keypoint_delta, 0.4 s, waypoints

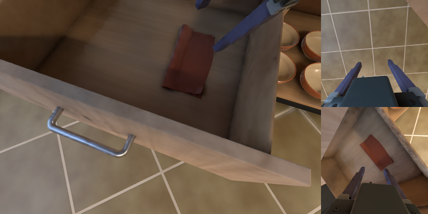R 77 161 204, -18 92 33, 39 38 -84, 58. L -285 242 -103, 0 100 0, 91 0 42, 80. Camera 638, 0 92 39, 100 0 0

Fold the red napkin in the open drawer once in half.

done
